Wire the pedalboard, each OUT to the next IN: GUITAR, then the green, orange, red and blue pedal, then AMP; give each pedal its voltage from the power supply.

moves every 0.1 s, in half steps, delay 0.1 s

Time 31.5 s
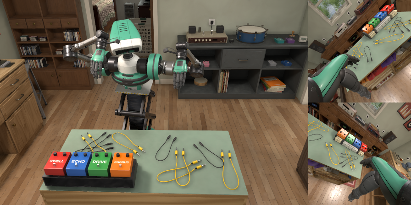C532 R420660601500600500479500402096t515488623i521606624m504606625r487607622l472604602e356650659 L533677593500600500521500598096t515512623i521394624m504394625r487393622l472396602e574689663

hold
R500492503 L500492503
R501476504e503488497 L501476504e501480504
R502458506498500501500e506472500 L501460504498500501500e502460509
R502446506e507460505 L501446504497500500500e502442514
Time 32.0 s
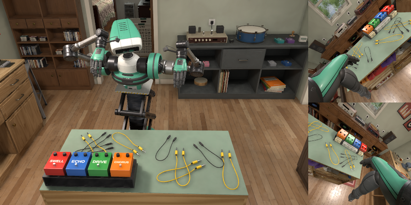C532 R420655601500600499479499402096t515488623i521606624m504606625r487607622l472604602e357647659 L533672593500600499521501598096t515512623i521394624m504394625r487393622l472396602e575684664

R500446506e510460505 L501446504e503434516
R500454500e507462505 L500452500e503440516
R499460496e505462506 L497458497e503444516
R498462494e504462507 L499460496e503444516
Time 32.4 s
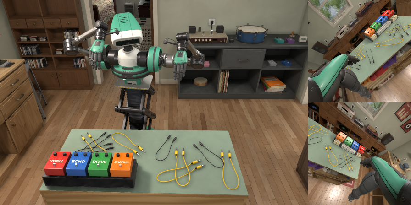C532 R420645602500600499479499402096t515488623i521606624m504606625r487607622l472604602e359638660 L533662594500600499521501598096t515512623i521394624m504394625r487393622l472396602e575671667

R499466496e502466506 L500466497e502448514
R500480497502500499500e498474504 L499480498e502466509
R500494497e497490500 L499494498500500500500e500488500
R497502497
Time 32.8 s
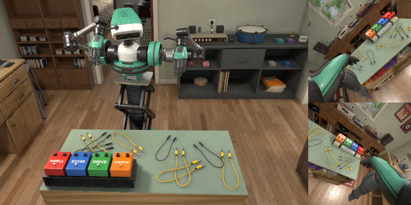C532 R420640601500600500479500402096t515488623i521606624m504606625r487607622l472604602e359633661 L533657593500600499521501598096t515512623i521394624m504394625r487393622l472396602e576663669

hold
hold
hold
hold
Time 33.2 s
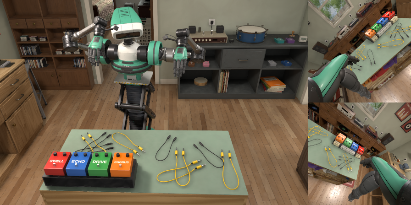C532 R420641600500600500479500402096t515488623i521606624m504606625r487607622l472604602e359633661 L533658593500600500521500598096t515512623i521394624m504394625r487393622l472396602e575664669

L499502498501498502500
L495516491501498504500
L487530485502496506500
L478542477502494506500e497532484
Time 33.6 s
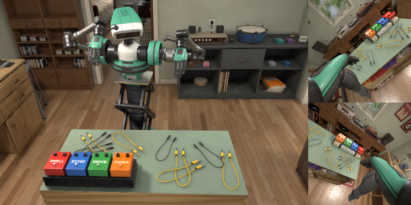C532 R420640601500600500479500402096t515488623i521606624m504606625r487607622l472604602e359633661 L532661591498600501519500598096t515512623i521394624m504394625r487393622l472396602e575666668

L464550473502496509500e491540474
L447554472501498510500e485548463
L429556471499500508500e478548456
L410552471498502507500
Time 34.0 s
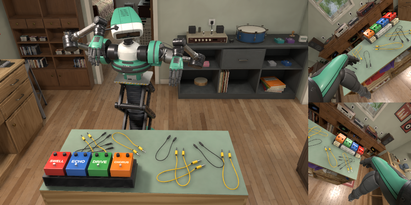C532 R420640601500600500479500402096t515488623i521606624m504606625r487607622l472604602e359633661 L523671586492600502517500599096t515512623i521394624m504394625r487393622l472396602e574673663

L396544476497506505500e465536443
L388534482495508504500e461526441
L387526491493510504500e462516446
L394518498490510501500e464510452
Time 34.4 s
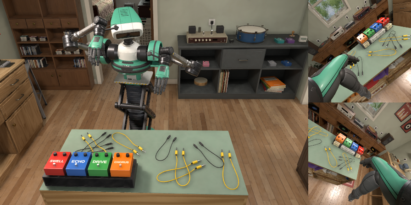C532 R420640601500600500479500402096t515488623i521606624m504606625r487607622l472604602e359633661 L501680581489599500522502598096t515512623i521394624m504394625r487393622l472396602e566681651

L407512505492510499500e468504459
L427506507493510501500e474498470
R501500502 L448504507494508500500e482500479
L473502505e490500488
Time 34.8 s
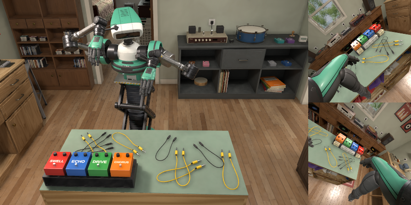C532 R420640601500600500479500402096t515488623i521606624m504606625r487607622l472604602e359633661 L482682581489599495529508595096t515512623i521394624m504394625r487393622l472396602e559682642

hold
hold
hold
hold
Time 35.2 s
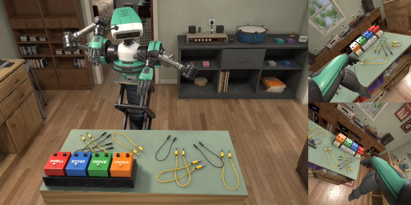C532 R420640601500600500479500402096t515488623i521606624m504606625r487607622l472604602e359633661 L480683582490599494530508595096t515512623i521394624m504394625r487393622l472396602e558682640

hold
R503500500500500497500
R513506500501500492500
R523512499501498483500
R533516498503496476500e490514498
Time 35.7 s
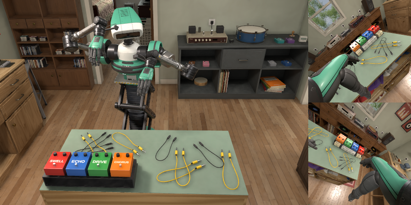C532 R421641601503600500479501402096t515488623i521606624m504606625r487607622l472604602e359634660 L480683582489599494530508595096t515512623i521394624m504394625r487393622l472396602e558682640

R541520502504498468500e489514499
R553522507508498459500e487520498
R564522511511498451500e485532495
R571516516516500442500e484538493
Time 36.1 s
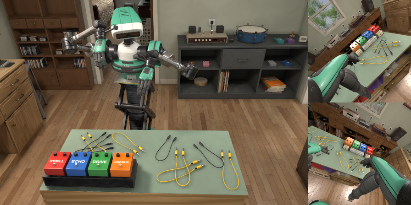C532 R433646602530595505483511402096t515488623i521606624m504606625r487607622l472604602e356639659 L480683582489599494530508595096t515512623i521394624m504394625r487393622l472396602e558682640

R576510522522504434500e482540494
R577500529530506427500e477544498
R575488536538508421500e477550498
R571474540547510416500e476550502
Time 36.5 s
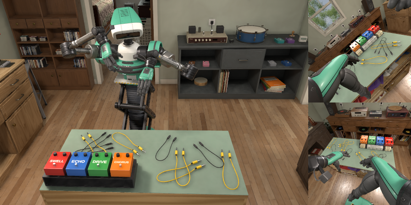C532 R451646607571568519491535407096t515488623i521606624m504606625r487607622l472604602e352648658 L480683582489599494530508595096t515512623i521394624m504394625r487393622l472396602e558681640

R562460539558512411500e480554501
R547444536570514409500e480556504
R526432530580512406500e477560509
R504420520587510405500e475560514
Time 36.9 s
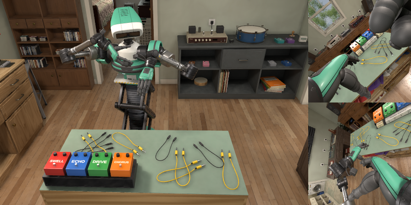C532 R464634616597500526518571432096t515488623i521606624m504606625r487607622l472604602e348660659 L480683582489599494530508595096t515512623i521394624m504394625r487393622l472396602e558681640

R476404502592508404500e476552518
R447396484594506404500e478542521
R423398465591504407500e478534524
R406412448585506412500e480528522
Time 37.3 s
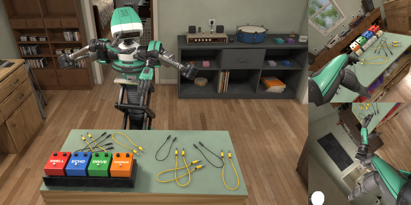C532 R456611613571430494568571481096t515488623i521606624m504606625r487607622l472604602e343668664 L480683582489599494530508595096t515512623i521394624m504394625r487393622l472396602e558681640

R394436430583508416500e480528522
R384464420586510419500
R383494415587512423500
R386526418587512426500e482522526
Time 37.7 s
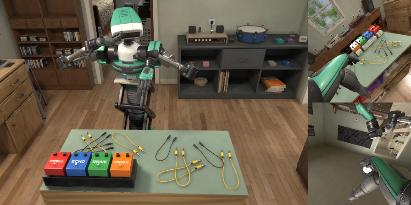C532 R431600596521422441597522506096t515488623i521606624m504606625r487607622l472604602e338671669 L480683582489599494530508595096t515512623i521394624m504394625r487393622l472396602e558682640

R391556424589512429500e487524524
R399586434595512433500e485520526
R403610448596514431500
R409630464598518430500
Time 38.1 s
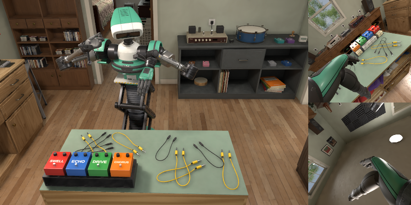C532 R408616580486476404595470494096t515488623i521606624m504606625r487607622l472604602e335676675 L480683582489599494530508595096t515512623i521394624m504394625r487393622l472396602e558682640

R417632486594522428500
R424630507588526428500
R431620524581532429500
R442610536572536433500
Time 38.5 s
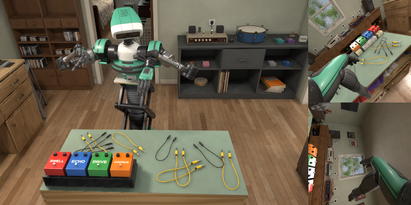C532 R390646578478550416566444450096t515488623i521606624m504606625r487607622l472604602e332679681 L480683582489599494530508595096t515512623i521394624m504394625r487393622l472396602e558681640

R451598544566536441500
R458586549559536449500
R465574551552538456500e496508517
R470562552547536463500e498510513
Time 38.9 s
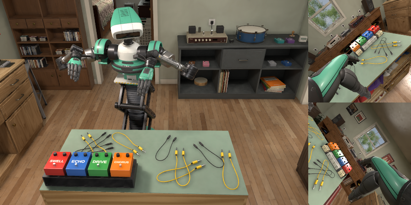C532 R381668589491588454525457413096t515488623i521606624m504606625r487607622l472604602e330680687 L480683582489599495530508595096t515512623i521394624m504394625r487393622l472396602e558681640

R476550549541532471500
R481540542535528476500 L500500500
R484530537527524482500
R489524530521518488500
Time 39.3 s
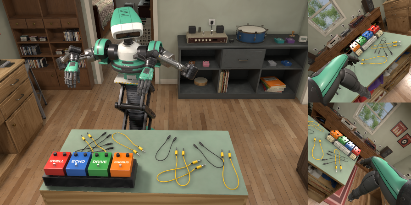C532 R377678599502598478499478402096t515488623i521606624m504606625r487607622l472604602e329681689 L480683582489599495530508595096t515512623i521394624m504394625r487393622l472396602e558681640

R493516522516512491500
R496508514512508495500
hold
hold
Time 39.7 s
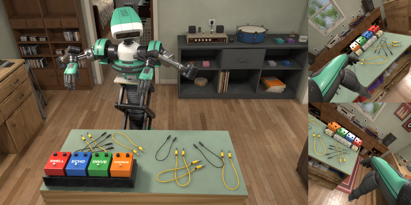C532 R375682605508599490487491401096t515488623i521606624m504606625r487607622l472604602e328680691 L480683582489599494530508595096t515512623i521394624m504394625r487393622l472396602e558681640

R500500500
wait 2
Ri499500500m500496500
Ri498500500m500476497r500484501l500495503
Ri496500500m501450480r500456492l502471507
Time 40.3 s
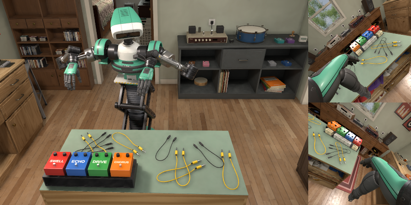C532 R375682605508599491487492401096t515488623i521606624m504605625r487607622l472604602e328680691 L480683582489599494530508595096t515512623i521394624m504394625r487393622l472396602e558681640

Ri495500500m502446457r502439465l507442491
Rm502468458r503454448l507443462
Rm501489475r502481457l503469453
Rr501498480l501495470
